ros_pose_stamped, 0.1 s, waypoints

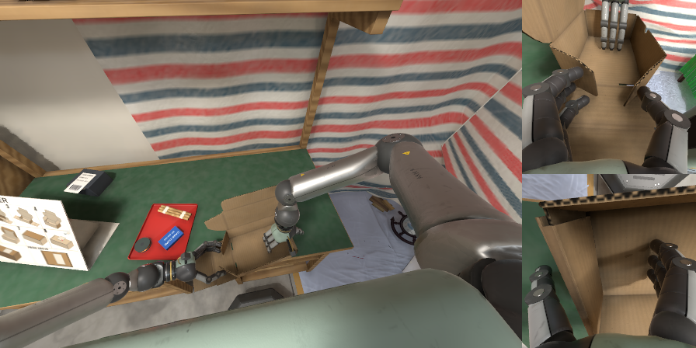R 362 -142 762, 0 -3 -100, -15 99 -3, 126, tips 0 -90 137, 23 63 148, 0 63 148, -23 65 146. L 327 112 782, 15 -94 -31, -99 -15 0, 87, tips 0 50 145, 23 -43 146, 0 -55 147, -23 -36 147. Base. Head -10 50. Camera 128 -11 1489, 63 -11 -77, -17 -99 0
right_pose: {position: {x: 0.3618, y: -0.1418, z: 0.7625}, orientation: {x: 0.077, y: -0.997, z: 0.016, w: 0.000}}
right_gripper: {position: 0.1261}
right_thumb: {thumb_x: 0.0000, thumb_y: -0.0899, thumb_z: 0.1369}
right_index: {index_x: 0.0230, index_y: 0.0626, index_z: 0.1478}
right_middle: {middle_x: 0.0000, middle_y: 0.0629, middle_z: 0.1478}
right_ring: {ring_x: -0.0230, ring_y: 0.0646, ring_z: 0.1462}
left_pose: {position: {x: 0.3275, y: 0.1125, z: 0.7819}, orientation: {x: 0.615, y: -0.525, z: 0.447, w: 0.384}}
left_gripper: {position: 0.0874}
left_thumb: {thumb_x: 0.0000, thumb_y: 0.0501, thumb_z: 0.1449}
left_index: {index_x: 0.0230, index_y: -0.0426, index_z: 0.1465}
left_middle: {middle_x: 0.0000, middle_y: -0.0549, middle_z: 0.1470}
left_ring: {ring_x: -0.0230, ring_y: -0.0360, ring_z: 0.1468}
base: {forward: 0.0000, left: 0.0000, turn_left: 0.000}
head: {pan: -0.173, tilt: 0.873}

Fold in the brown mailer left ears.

right_pose: {position: {x: 0.3615, y: -0.1445, z: 0.7563}, orientation: {x: 0.076, y: -0.997, z: 0.031, w: -0.004}}
right_gripper: {position: 0.1205}
right_thumb: {thumb_x: 0.0000, thumb_y: -0.0898, thumb_z: 0.1362}
right_index: {index_x: 0.0230, index_y: 0.0576, index_z: 0.1501}
right_middle: {middle_x: 0.0000, middle_y: 0.0589, middle_z: 0.1501}
right_ring: {ring_x: -0.0230, ring_y: 0.0648, ring_z: 0.1464}
left_pose: {position: {x: 0.3307, y: 0.0976, z: 0.7822}, orientation: {x: 0.614, y: -0.525, z: 0.447, w: 0.384}}
left_gripper: {position: 0.0851}
left_thumb: {thumb_x: 0.0000, thumb_y: 0.0485, thumb_z: 0.1451}
left_index: {index_x: 0.0230, index_y: -0.0413, index_z: 0.1466}
left_ring: {ring_x: -0.0230, ring_y: -0.0356, ring_z: 0.1468}
base: {forward: -0.0003, left: 0.0000, turn_left: 0.000}
head: {pan: -0.183, tilt: 0.875}
